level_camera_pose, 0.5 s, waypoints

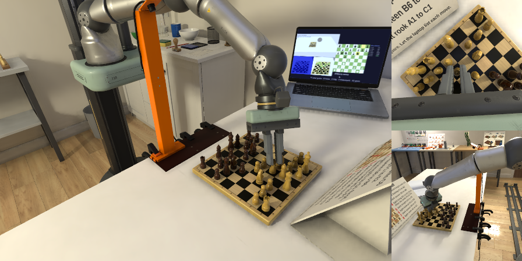R 160 373 448, 3 91 -41, -100 0 -8, 10. Camera 1169, -4 53 85, 100 7 0
R540593362503591459400500492010

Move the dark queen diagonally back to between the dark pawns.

R540592362503591460400500492014
